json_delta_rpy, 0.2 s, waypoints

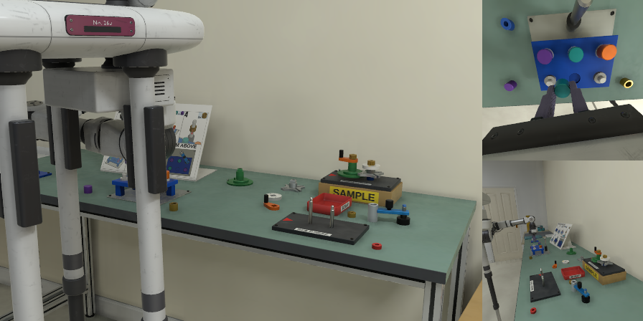R 496 406 124, 0 0 -100, 38 -93 0, 27. Base. Camera -543 -990 500, 73 65 -21, 67 -75 1

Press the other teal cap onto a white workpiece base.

{"arm": {"position": {"x": -12.1, "y": 20.6, "z": -6.0}, "rotation": {"roll": 0.0, "pitch": 0.0, "yaw": 1.5}, "grip": 0.00}, "base": {"forward": 0.1, "left": 0.1, "turn_left": 0.0}}
